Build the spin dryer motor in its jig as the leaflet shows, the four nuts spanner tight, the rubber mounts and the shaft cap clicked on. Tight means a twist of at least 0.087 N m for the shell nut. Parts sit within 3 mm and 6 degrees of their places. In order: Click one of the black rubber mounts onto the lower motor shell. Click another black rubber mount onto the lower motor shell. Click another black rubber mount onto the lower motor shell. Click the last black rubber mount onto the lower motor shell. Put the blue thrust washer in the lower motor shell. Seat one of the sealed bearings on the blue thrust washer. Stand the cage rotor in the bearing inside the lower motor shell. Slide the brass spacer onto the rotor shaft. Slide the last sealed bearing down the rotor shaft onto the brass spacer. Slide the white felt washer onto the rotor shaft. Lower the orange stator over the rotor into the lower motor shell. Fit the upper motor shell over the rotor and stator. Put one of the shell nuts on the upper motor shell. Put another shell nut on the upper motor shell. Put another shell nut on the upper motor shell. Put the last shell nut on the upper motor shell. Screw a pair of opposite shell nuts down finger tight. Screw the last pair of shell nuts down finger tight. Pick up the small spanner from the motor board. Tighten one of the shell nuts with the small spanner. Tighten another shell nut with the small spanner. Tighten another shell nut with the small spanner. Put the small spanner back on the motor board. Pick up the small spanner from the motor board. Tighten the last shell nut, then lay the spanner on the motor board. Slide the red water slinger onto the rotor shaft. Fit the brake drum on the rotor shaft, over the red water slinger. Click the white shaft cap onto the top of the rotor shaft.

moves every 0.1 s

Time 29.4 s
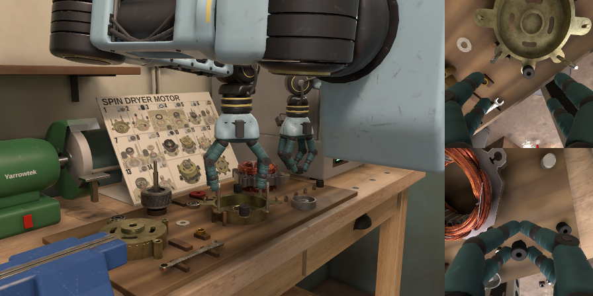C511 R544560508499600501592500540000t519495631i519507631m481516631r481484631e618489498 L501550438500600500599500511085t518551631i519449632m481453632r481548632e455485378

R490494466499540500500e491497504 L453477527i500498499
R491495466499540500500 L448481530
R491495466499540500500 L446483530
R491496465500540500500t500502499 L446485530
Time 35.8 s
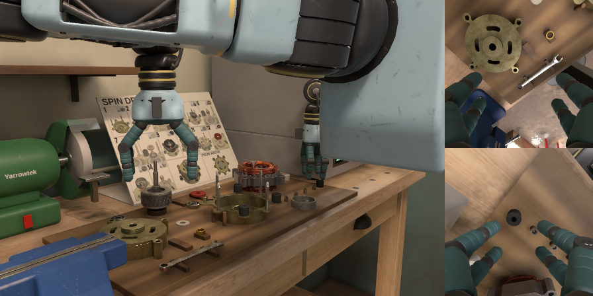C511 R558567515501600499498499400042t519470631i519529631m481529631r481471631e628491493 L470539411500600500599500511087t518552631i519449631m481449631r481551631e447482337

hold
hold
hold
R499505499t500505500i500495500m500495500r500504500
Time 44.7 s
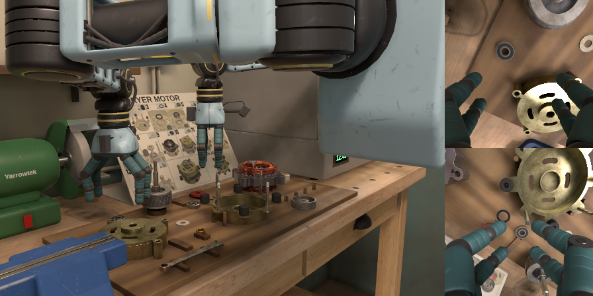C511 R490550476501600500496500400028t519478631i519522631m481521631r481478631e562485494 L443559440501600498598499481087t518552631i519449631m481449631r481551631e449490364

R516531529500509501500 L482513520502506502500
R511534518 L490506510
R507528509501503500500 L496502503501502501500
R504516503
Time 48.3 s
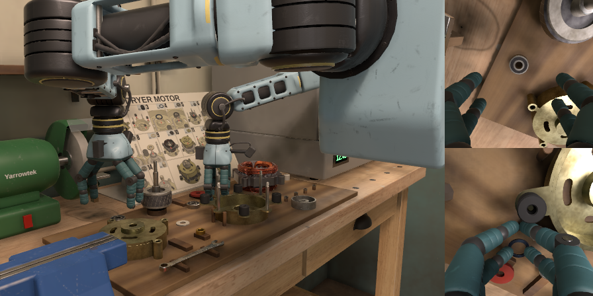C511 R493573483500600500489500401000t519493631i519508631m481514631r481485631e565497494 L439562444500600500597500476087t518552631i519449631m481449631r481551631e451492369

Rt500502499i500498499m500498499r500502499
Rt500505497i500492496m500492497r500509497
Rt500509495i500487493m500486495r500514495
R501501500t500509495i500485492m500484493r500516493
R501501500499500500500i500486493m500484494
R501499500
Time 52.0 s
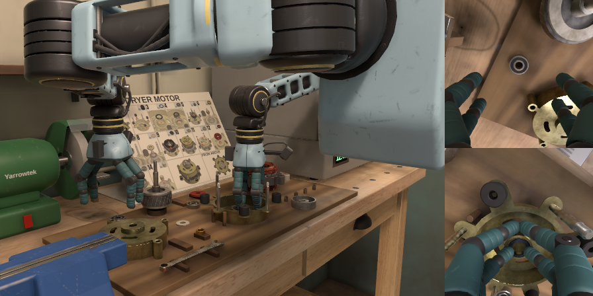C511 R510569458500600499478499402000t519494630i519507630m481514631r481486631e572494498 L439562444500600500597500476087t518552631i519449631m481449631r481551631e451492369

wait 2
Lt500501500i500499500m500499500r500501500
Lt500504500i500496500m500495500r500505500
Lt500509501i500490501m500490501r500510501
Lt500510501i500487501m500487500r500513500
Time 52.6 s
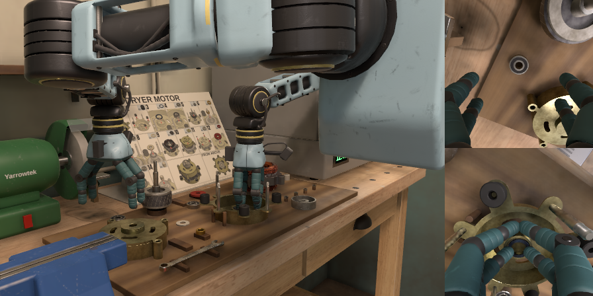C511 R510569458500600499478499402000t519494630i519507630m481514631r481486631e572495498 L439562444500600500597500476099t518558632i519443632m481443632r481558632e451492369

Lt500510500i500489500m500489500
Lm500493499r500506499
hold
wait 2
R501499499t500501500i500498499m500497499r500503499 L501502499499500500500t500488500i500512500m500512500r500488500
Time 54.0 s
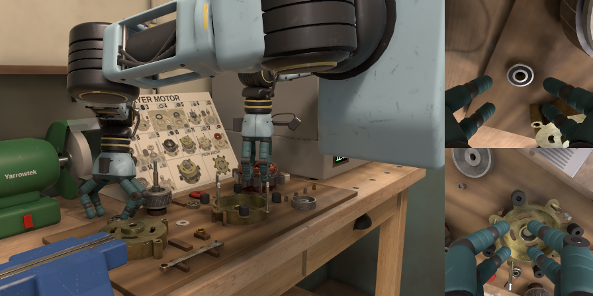C511 R516552463499600500478500402019t519482631i519518631m481518631r481482631e580488500 L439573444495598479597500476048t519531616i519466619m481466619r481533618e458497383

R537464534 L501505499498500501500t500491491i500511488m500511488r500489489
R541472538 Lt500497497i500508493m500508493r500492494
R543478540 L501500499t500497498i500502497m500502497r500498497
R542483539e556496495 Lt500498499i500503498m500503498r500498498
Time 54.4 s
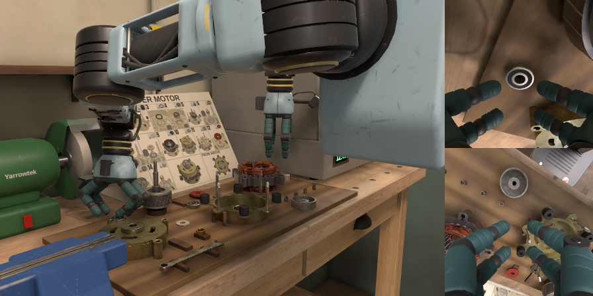C511 R529543477499600500479500402019t519482631i519518631m481518631r481482631e599484502 L439574444495597478597500477034t519525610i519475610m481475610r481525610e459498384

R539486537e550496492 Lt500499499i500501499m500501499r500499499
R532490531 Lt500497498i500505498m500505498r500495498
R525495523 Lt500498499i500501499m500501499r500498499
R515498513 Lt500499500i500501500m500501500
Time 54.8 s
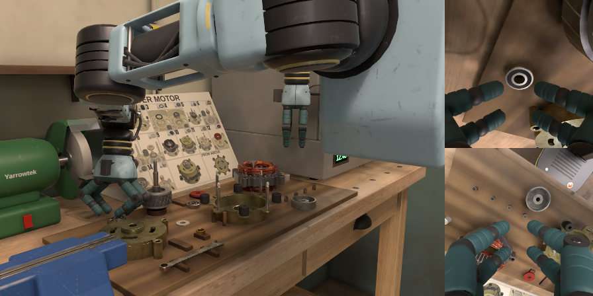C511 R540540487499600500478500402019t519482631i519518631m481518631r481482631e615483499 L439574444495597478597500477028t519522608i519477609m481478608r481522608e459498384

Lt500501501r500501501
hold
R501499499
hold
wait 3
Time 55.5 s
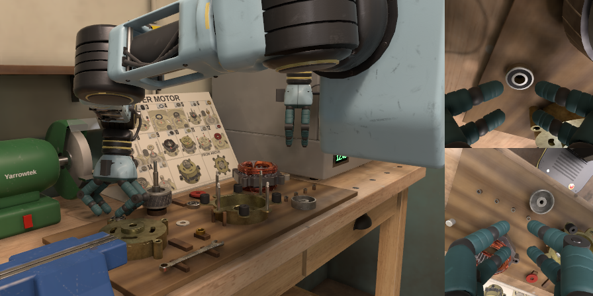C511 R541539488500600500478500402019t519482631i519518631m481518631r481482631e617484498 L439574444495597478597500477030t519523609i519477609m481477609r481523609e459498384

L500500498
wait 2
L501502498
L502504498500501500500
L502506498
L501506498
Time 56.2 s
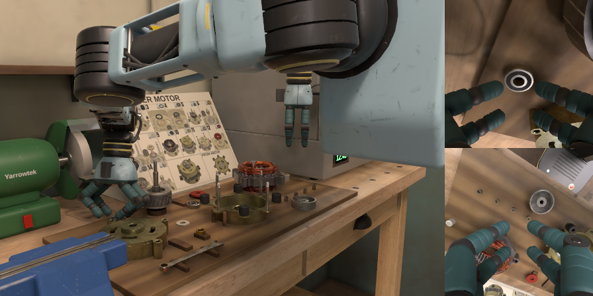C511 R541539488500600500478500402019t519482631i519518631m481518631r481482631e617484498 L439575444495597478597500476030t519523609i519477609m481477609r481523609e459499384

hold
hold
L500500499
hold
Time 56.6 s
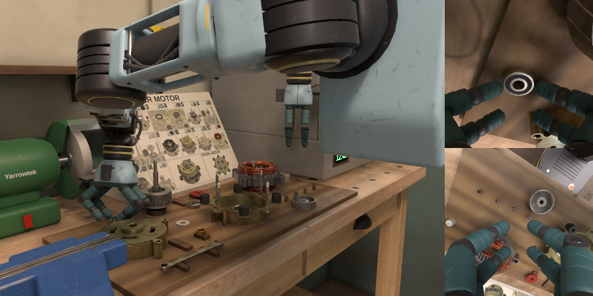C511 R541539488500600500478500402019t519482631i519518631m481518631r481482631e617484498 L439576444495597478597500476030t519523609i519477609m481477609r481523609e459499384

hold
Lt500495500i500505500m500505500r500495500
L501498498
Lt500495500i500505500m500505500r500495500
L501499498t500500499i500499500m500505500r500495500
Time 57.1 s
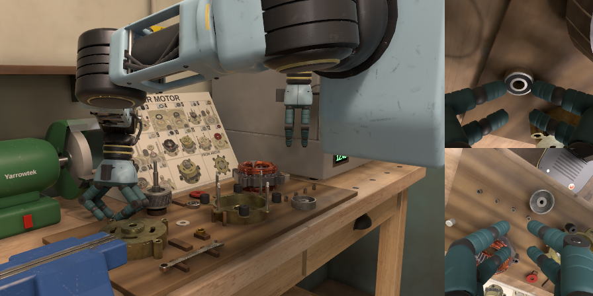C511 R541539488500600500478500402019t519482631i519518631m481518631r481482631e617484498 L439576444494597478597500476022t519519609i519481609m481482609r481519609e459499384

Lt500501500m500505500r500495500
L500501499i500498500m500505500r500495500
Lm500505500r500495500
Lm500505500r500495500
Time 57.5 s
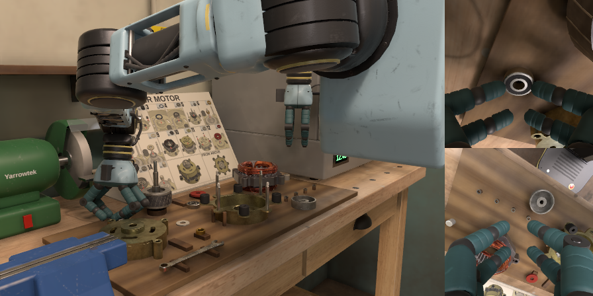C511 R541539488500600500478500402019t519482631i519518631m481518631r481482631e617484498 L439576444495597478597500476024t519520609i519479609m481487609r481513609e460499385

Lm500505500r500495500
Lm500505500r500495500
Lm500505500r500495500
Lm500503500r500497500
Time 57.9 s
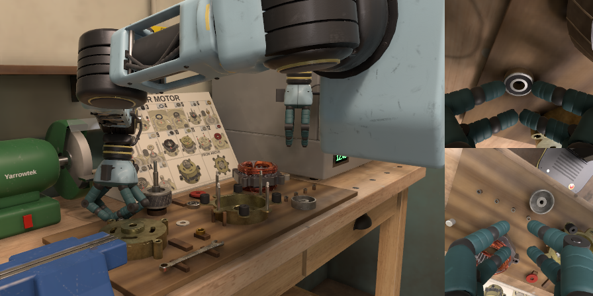C511 R541539488500600500478500402019t519482631i519518631m481518631r481482631e617484498 L439576444495597478597500476024t519520609i519479609m481493609r481507610e460499385

Lt500498498i500504498m500502498r500498497
Lt500497498i500505497m500502497r500497496
Lt500496499i500505498m500503497r500497497
hold
Lt500497499i500504499r500497498
L500500498i500505498m500504498r500496498
L500499498t500496498i500506497m500504497r500495497
L500498498i500507497m500505497
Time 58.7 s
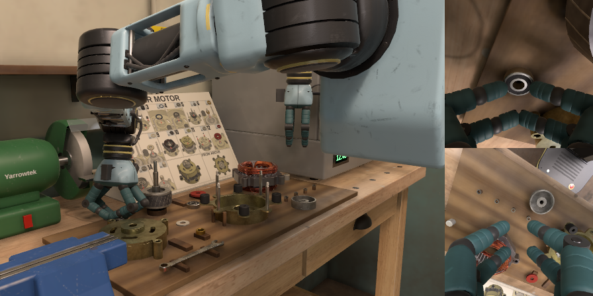C511 R541539488500600500478500402019t519482631i519518631m481518631r481482631e617484498 L439576444495597478597500476020t519518608i519481608m481494608r481506608e459499384

L500495498t500495497i500507496r500494496
L501493498i500508496m500506496
L501490498
L501489498
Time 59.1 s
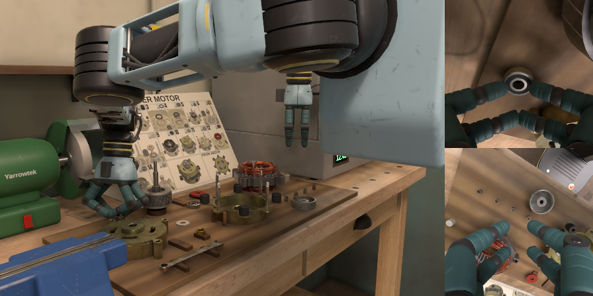C511 R541539488500600500478500402019t519482631i519518631m481518631r481482631e617484498 L439574444494597478597500476020t519518608i519481609m481494608r481506608e459498384

L500491499
L500494499
hold
hold
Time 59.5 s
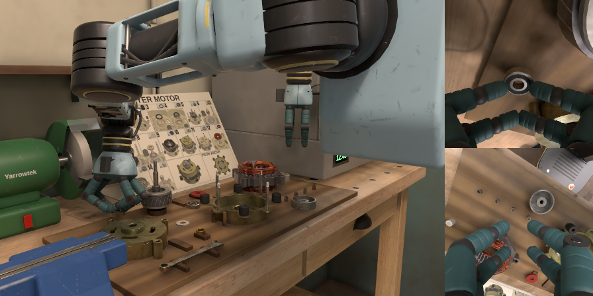C511 R541539488500600500478500402019t519482631i519518631m481518631r481482631e617484498 L439572444495597478597500476020t519518608i519481609m481494608r481506608e458497384

hold
L502493499
L505485499500499500500
L514475500500498500500
L525470502500496500500
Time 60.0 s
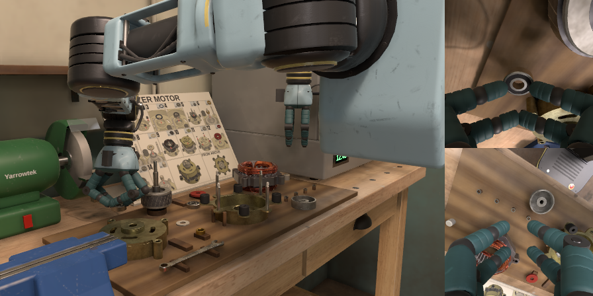C511 R541539488500600500478500402019t519482631i519518631m481518631r481482631e617484498 L440568444495597478597500477020t519518608i519481609m481494608r481506608e458495383

L540469505500494500500
L553473506500492499500i500509495r500494496
L561476507500491499500
L564480508500490499500t500497500i500503499m500507496r500492496
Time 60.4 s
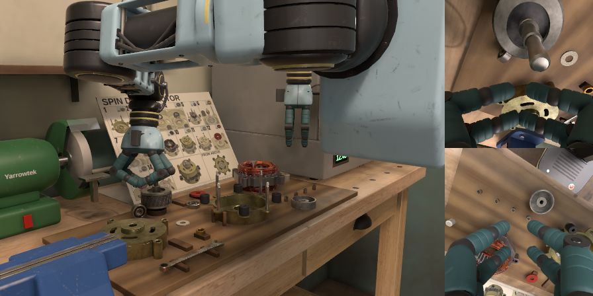C511 R541539488500600500478500402019t519482631i519518631m481518631r481482631e617484498 L456558446496598478599500485008t519513606i519489605m481494608r481506608e457490383

L563484508499490500500t500498503i500500504m500502501r500498501
L545491505t500498503i500501505
L525496502t500497502
L508499500500499499500t500496501i500503502r500498499
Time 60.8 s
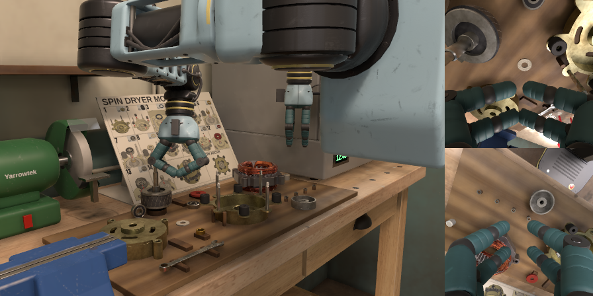C511 R541540488500600500478500402019t519482631i519518631m481518631r481482631e617484498 L473554449497597477600501493004t519511609i519490609m481494610r481506610e460489387

Lt500495500i500505500m500502499
Lt500495500i500505500
R498499498t500492500i500508500m500508500r500492500 L500498496t500499499i500502498m500504497r500495497
R492499497500500501500t500491500i500509500m500509500r500491500 L500496490501500500500t500498498i500504497m500507496r500493496
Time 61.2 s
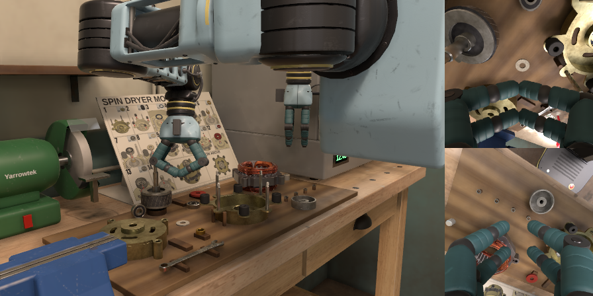C511 R541539488500600500478500402022t519480631i519519631m481519631r481481631e616484498 L473554449498597477600500494000t519506609i519493610m481494610r481506610e460489387

R483499495501500503500 L499492480503500500500t500499499i500502498m500505497r500495497
R469500491501500505500 L497487466506500499500t500499499m500504497r500497497
R456502488502500506500 L495482453508500499500m500503497
R445504485502500508500 L494478442509500499500
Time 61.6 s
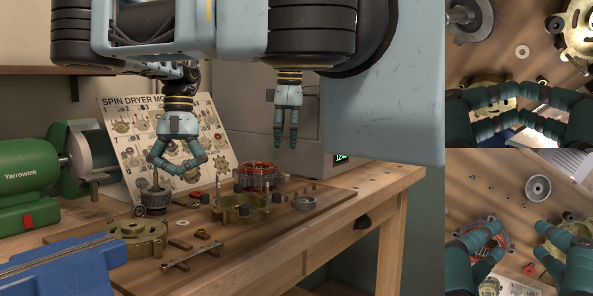C511 R532540486496600501478500402037t519473631i519526631m481527631r481473631e609483500 L473551440499599483600500493000t519507609i519494609m481494610r481506610e453487375

R439506484502500509500 L494477437509500499500r500497497
R436508484502500510500 L494476436509500499500
R436509484502500510500e446501499 L496478441509500498500m500502498
R436509484503500511500 L497482451507500499500r500498498
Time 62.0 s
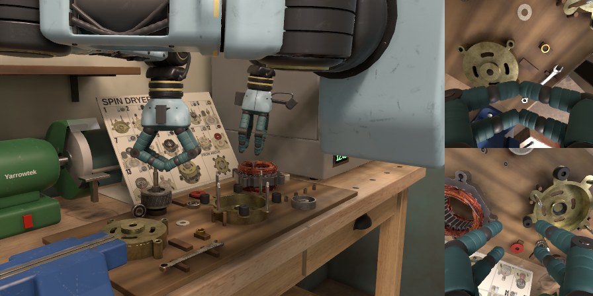C511 R510543481487599503478500402037t519473631i519527631m481527631r481473631e591484502 L471543419499600496600501493000t519507608i519494609m481494609r481506609e447484349

R436511485503500511500 L498486464505500499500
R438518486502500511500 L499492479
R442526487502500510500
R450535489502500509500
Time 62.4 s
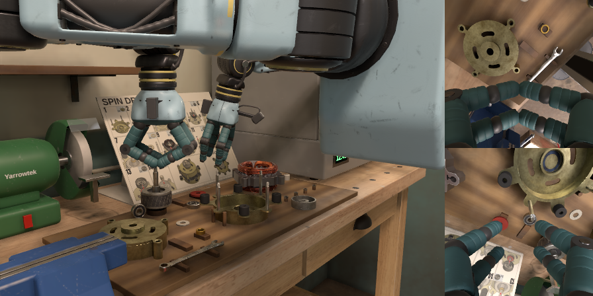C511 R488548476476597505478500402037t519473631i519527631m481527631r481473631e573487498 L470540410500600501600500493000t519507608i519494609m481494609r481506609e447484337

R460538491502500508500
R471535493 Lm500502498r500498498
R481527494501500505500
R490516497
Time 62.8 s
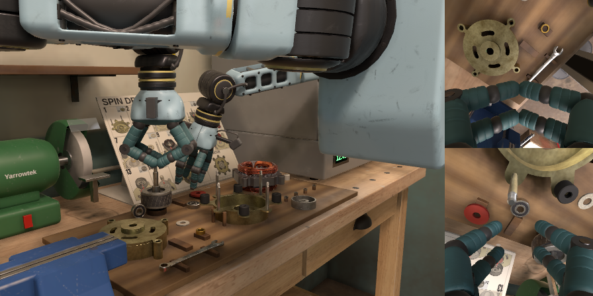C511 R476561473470595507478500402037t519473631i519527631m481527631r481473631e564493494 L470540410500600500600500493000t519507608i519494609m481494609r481506609e447483337

hold
R500501500 Lm500501499
hold
hold
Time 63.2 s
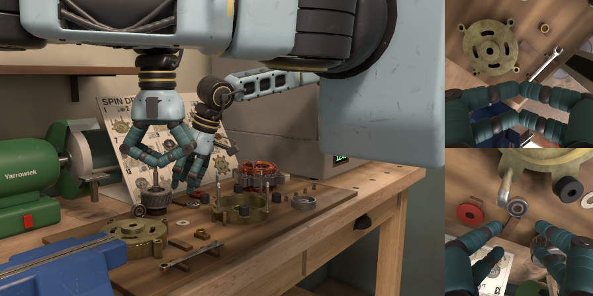C511 R475562473468595507478500402037t519473631i519527631m481527631r481473631e563494494 L470540410500600500600500493000t519507608i519494609m481493609r481506609e447483337

Li500501499r500499499
hold
hold
L501500500
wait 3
R501504500
R501509500
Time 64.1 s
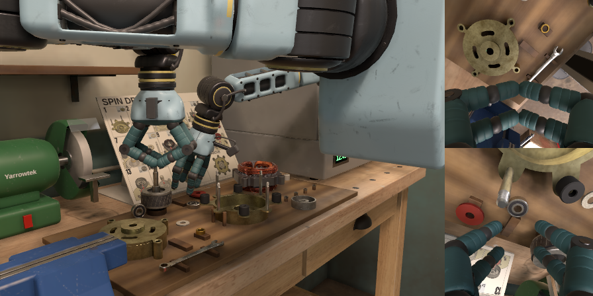C511 R474563473468595507478500402037t519473631i519527631m481527631r481473631e563495494 L470540410500600500600500493000t519507608i519493609m481493609r481507609e447484337

R501513500
R501514500
R501515500 Lm500502499
R502514500 Lr500498499
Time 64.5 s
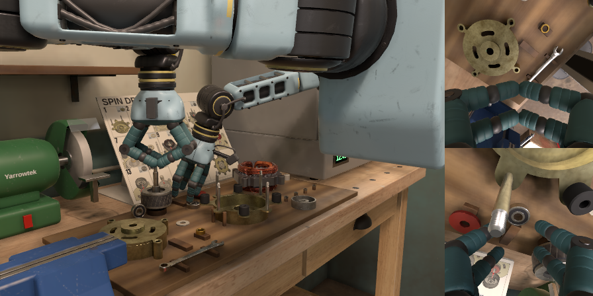C511 R474568473469595507478500402037t519473631i519527631m481527631r481473631e563497493 L470540410500600500600500493000t519507608i519493609m481493609r481507609e447484337

R502514500
R501513500 Li500502499
R501509500
R501504500
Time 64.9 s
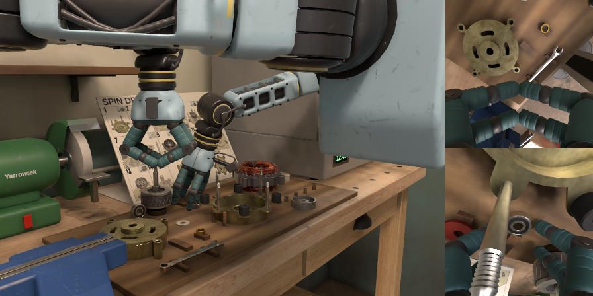C511 R474572474468595507478500402037t519473631i519526631m481527631r481473631e562499492 L470540410500600500600500493000t519507608i519493609m481494609r481507609e447484337

Ri500501500
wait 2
Rt500505500i500495500m500494500r500505500
R501500500
R501501500t500505500r500505500
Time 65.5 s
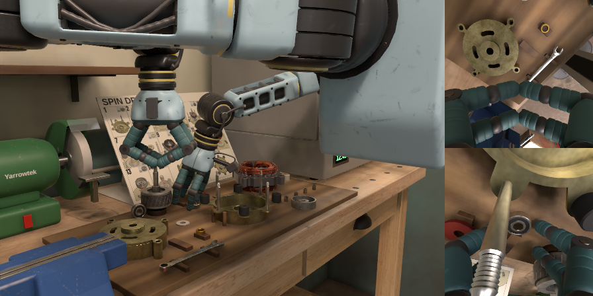C511 R474572474468595507478500402033t518476631i519525631m481523631r481476631e562499492 L470540410500600500600500493000t519507608i519494609m481494609r481507609e447484337

R501502500t500505500i500495500m500494500r500505500
Rt500505500i500495500m500494500r500505500
Rt500503500m500494500r500505500
Rt500500499i500499500m500494500r500505500
